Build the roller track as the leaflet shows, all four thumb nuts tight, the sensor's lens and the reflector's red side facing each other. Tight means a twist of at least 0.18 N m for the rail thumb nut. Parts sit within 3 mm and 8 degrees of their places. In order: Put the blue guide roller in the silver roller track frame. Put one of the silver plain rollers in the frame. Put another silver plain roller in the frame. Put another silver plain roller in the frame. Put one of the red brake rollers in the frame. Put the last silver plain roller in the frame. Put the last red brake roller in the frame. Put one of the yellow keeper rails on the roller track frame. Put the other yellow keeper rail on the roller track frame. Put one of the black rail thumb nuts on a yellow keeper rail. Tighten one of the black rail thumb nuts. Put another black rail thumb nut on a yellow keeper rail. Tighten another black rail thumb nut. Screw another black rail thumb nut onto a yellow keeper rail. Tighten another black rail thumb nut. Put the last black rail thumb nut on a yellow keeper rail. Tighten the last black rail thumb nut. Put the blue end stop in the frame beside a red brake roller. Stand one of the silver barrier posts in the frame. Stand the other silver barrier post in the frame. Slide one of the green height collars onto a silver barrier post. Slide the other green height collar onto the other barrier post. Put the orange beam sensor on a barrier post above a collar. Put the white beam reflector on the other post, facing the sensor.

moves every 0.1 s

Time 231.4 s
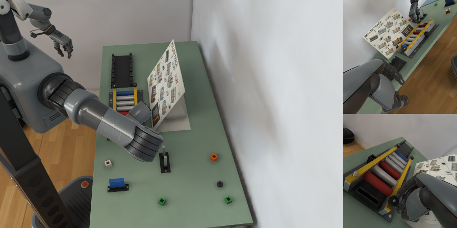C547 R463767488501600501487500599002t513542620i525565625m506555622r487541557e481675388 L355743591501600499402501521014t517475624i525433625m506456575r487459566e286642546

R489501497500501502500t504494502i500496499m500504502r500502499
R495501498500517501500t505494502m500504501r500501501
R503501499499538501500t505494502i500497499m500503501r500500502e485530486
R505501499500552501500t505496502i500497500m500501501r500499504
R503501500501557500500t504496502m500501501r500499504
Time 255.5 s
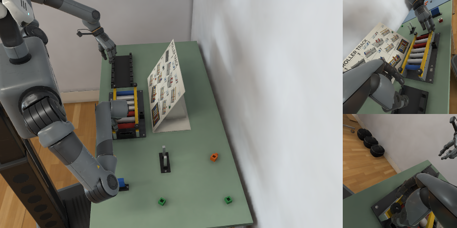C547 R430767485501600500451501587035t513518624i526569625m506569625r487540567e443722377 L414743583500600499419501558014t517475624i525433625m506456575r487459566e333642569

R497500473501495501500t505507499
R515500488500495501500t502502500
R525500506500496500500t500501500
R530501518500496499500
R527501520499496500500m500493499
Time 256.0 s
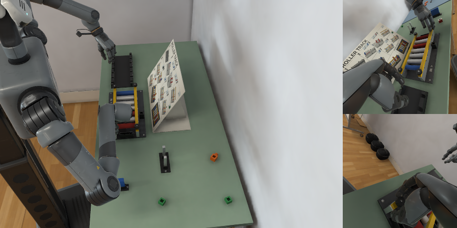C547 R433766481500600501444499583033t517524624i526571625m506576626r487540567e448717375 L413743583501600499419501558014t517475624i525433625m506456575r487459566e333642569

R509500520499496500500i500496500m500496499
R487500517500496500500i499494499m500499500e500509520
R472500499500495499500i500498500e491508502
R468499481500495499500e489502483
R482500471500495501500t503502500i500501500
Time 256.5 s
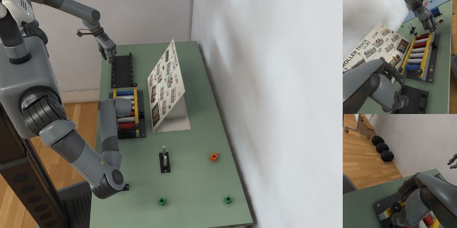C547 R429767485501600500436501577035t513518624i526569625m506570625r487540567e448719380 L414743583500600499419501558014t517475624i525433625m506456575r487459566e333642569

R501500472501496501500t505507499
R517500490500496500500
R523500511500495500500t500501500
R526500523500495500500t499499500
R524501525499496500500m500493498
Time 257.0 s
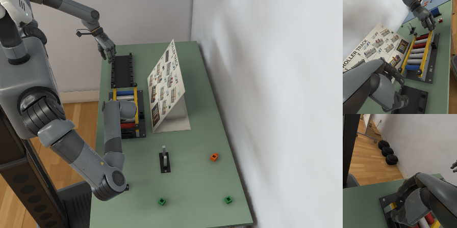C547 R435767483500600501429499571032t517524624i526573625m506573625r487540567e452716379 L413743583501600499419501558014t517475624i525433625m506456575r487459566e333642569

R506500522500496499500
R485500514500496499500i500495500m500499500
R472499494500496500500
R472499475500495500500i500499500m500501500
R488500468500495500500t503503500
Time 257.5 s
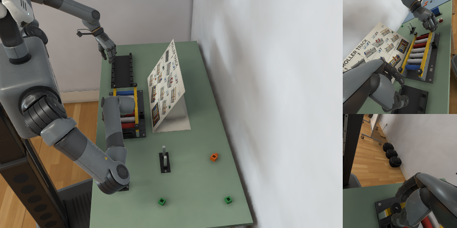C547 R429767484500600500424500565035t513517624i526569625m506570625r487540567e453717382 L414743583500600499419501558014t517475624i525433625m506456575r487459566e333642569

R506500474500495500500t505507500i500501500
R519500494500496500500t502503500
R521501515500496501500t500501500
R522500526500496500500m500498500
R519501527499496499500m500493499
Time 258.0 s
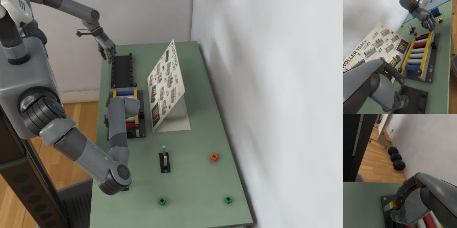C547 R435767483500600501418499557033t517524624i526574625m506573625r487540567e456714384 L413743583501600499419501558014t517475624i525433625m506456575r487459566e333642569

R501500522500496499500i500496499
R481500511500495500500i499494499m500499500
R473500489500495500500i500498500
R477500471500495500500m500501500
R494500466500496501500i500501500
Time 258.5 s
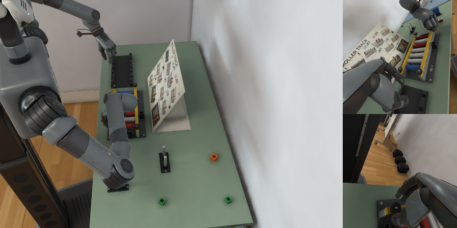C547 R429767484501600500413501550035t513517624i526569625m506570625r487540567e456715386 L414743583500600499419501558014t517475624i525433625m506456575r487459566e333642569

R510500474500496501500t505507500
R519500497500495500500
R518500519500495500500t501500500
R517500530500496500500
R513501530499496499500m500493499
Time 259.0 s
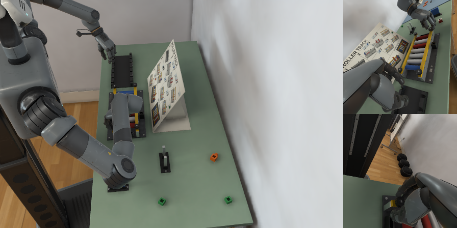C547 R435767484499600501409499542033t517524624i526574625m506573625r487540567e459713389 L413743583501600499419501558014t517475624i525433625m506456575r487459566e333642569

R497500521500496499500
R480500507500496500500i499494499m500499500
R475499485500495500500i500498500
R483499467500495500500m500501500
R500500465500495500500t502503500i500501500
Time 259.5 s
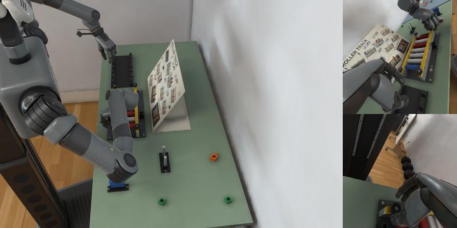C547 R429767483500600500406500534035t514517624i526569625m506570625r487540567e459713390 L414743583500600499419501558014t517475624i525433625m506456575r487459566e333642569

R514500475500496500500t503507499
R515500488
Rt500501500
hold
hold
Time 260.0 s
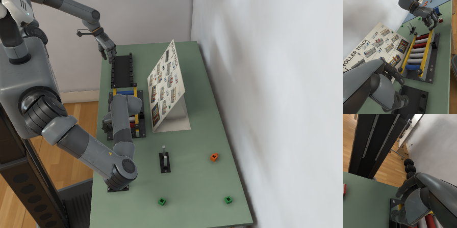C547 R433767477500600500405500530030t517524624i526570624m506570625r487540567e460710385 L414743583500600499419501558014t517475624i525433625m506456575r487459566e333642569

R504500512500498500500
R509500525500496500500
R511500533501495500500
R508500532500495500500m500494499
R494500521500496499500m500496499
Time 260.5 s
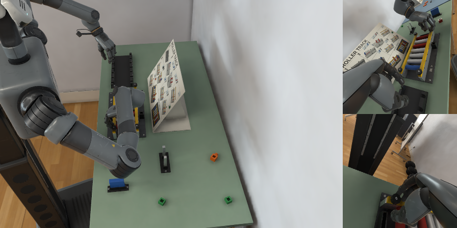C547 R435767486500600500403500524033t517524624i526575625m506571625r487540567e462712398 L413743583501600499419501558014t517475624i525433625m506456575r487459566e333642569

R479500503500496499500i499495500m500499500
R478500479501496500500
R488499464501495500500i500499500
R506500466500495500500
R519500481500495501500t505507499i500501500
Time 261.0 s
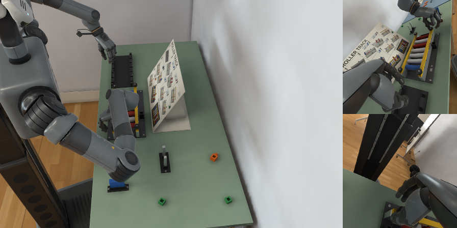C547 R429767481501600501401500515033t515520624i526569625m506570625r487540567e461711392 L414743583501600499419501558014t517475624i525433625m506456575r487459566e333642569

R519500504499495501500t502502500
R510500524499496500500
R505500534500496499500t499499500
R502501532500496499500
R490500518500496500500i500495499m500497499
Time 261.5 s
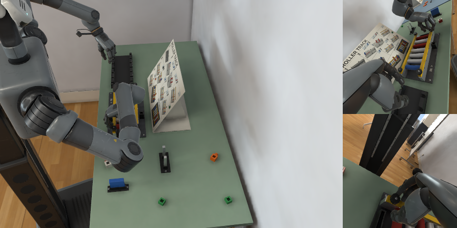C547 R435767489500600500400500506032t517523624i526574625m506570625r487540567e464710404 L413743583501600499419501558014t517475624i525433625m506456575r487459566e333642569

R478500499500495500500i500494499
R482500477501495500500i500499500
R495499463501496500500m500501500
R512500468500496500500
R522500484500495500500t505508500
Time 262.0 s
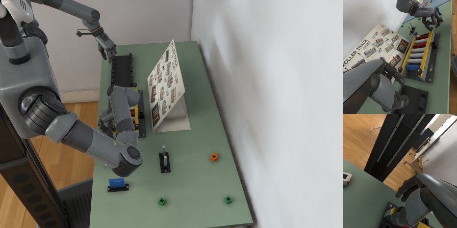C547 R431767479500600501400500497032t515521624i526570625m506570624r487540567e463710396 L414743583501600499419501558014t517475624i525433625m506456575r487459566e333642569

R518500508499495500500t502503500
R506500525499495500500
R499500534500496500500m500497500
R496500533500496499500m500493499
R487499518501496499500m500495499
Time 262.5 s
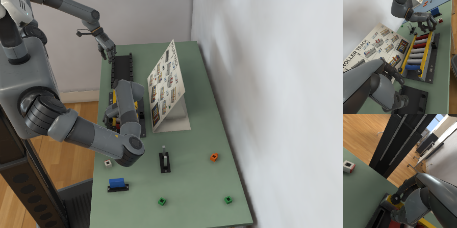C547 R434767489500600500401500488032t517524624i526574625m506571625r487540567e464709409 L413743583501600499419501558014t517475624i525433625m506456575r487459566e333642569

R479500496500496500500i500494499m500499500
R486500474500496500500i500498500
R501500462501495500500m500501500
R517500470500495500500i500501500
R525500488499496501500
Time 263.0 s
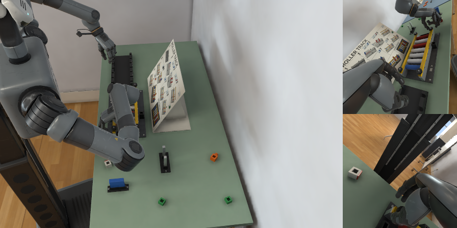C547 R431767480501600501402501480033t515520624i526569625m506570625r487540567e465709401 L413743583501600499419501558014t517475624i525433625m506456575r487459566e333642569

R517500511499496500500
R501501523500495500500
R491500518500495500500
R489499506500496499500t500503500i500497500m500497499
R493499499t500506500i500499500
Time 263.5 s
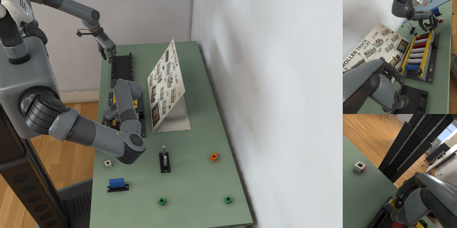C547 R433767484500600500404500470030t517524624i526570625m506571625r487540567e465708408 L413743583501600499419501558014t517475624i525433625m506456575r487459566e333642569

R497500498m500502500
Rt500505500
Rt500501500i500499500m500499500
Rt501507498i500495499m500495499r500500499
Rt501516495i499491498m500491498r500500497
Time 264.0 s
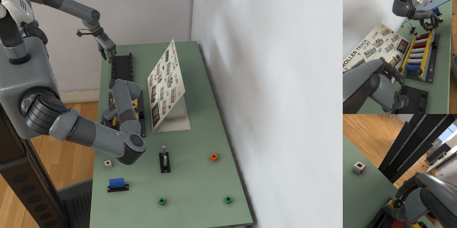C547 R433767484501600500405501470025t517528624i525568625m506572625r487540567e465708408 L414743583500600499419501558014t517475624i525433625m506456575r487459566e333642569

Rt502525491i499487497m500488496
Rt502525490m500490496r500500497
Rt503525490i499488496m500492497r500500497
R498499499500504501500i499488496m500492497r500500497
R497499499500524500500r500500497
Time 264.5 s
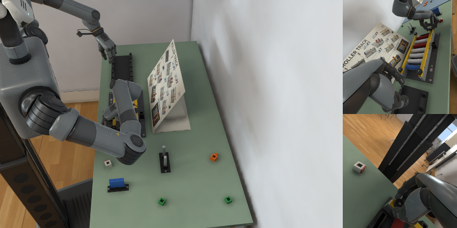C547 R433767484500600500404500473017t516532623i525564624m506566623r487540562e465709408 L414743583500600499419501558014t517475624i525433625m506456575r487459566e333642569

R496499499500545500500r500500497
R496499499501556500500t506525490
R496499501501559500500r500501497
R497499503501560500500
R498499504501559500500t508525491i499492498m500489497e457521455
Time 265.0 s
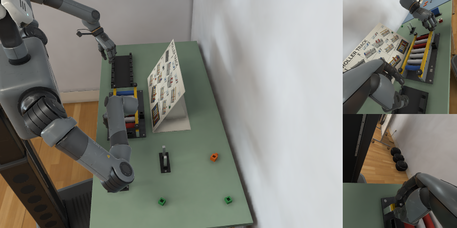C547 R432767483501600499423501564016t513532622i525561623m506567623r487541558e455714382 L414743582501600499419501558014t517475624i525433625m506456575r487459566e333642569

R498499505501559500500t509525491r500501499e444528465 L499501502
R501498506502556499500e438530477
R503498505502536499500t505524491m500486495r500501499e457520489
R506498504t501520493m500485495e483508497
Rt499513495i500498499m500486495e497501501
